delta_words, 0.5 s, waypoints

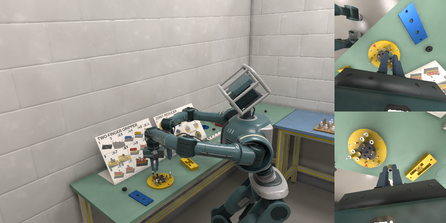R -29 734 1389, 1 100 1, 26 -1 97, 12. L -112 731 1256, 0 100 0, -100 0 8, 13. Base. Camera 861, -2 31 95, 100 6 0

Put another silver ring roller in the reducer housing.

R left 26 down 60 near 44 ccw 5 tipleft 1 close 12 L left 16 near 50 cw 1 close 13 B500500500
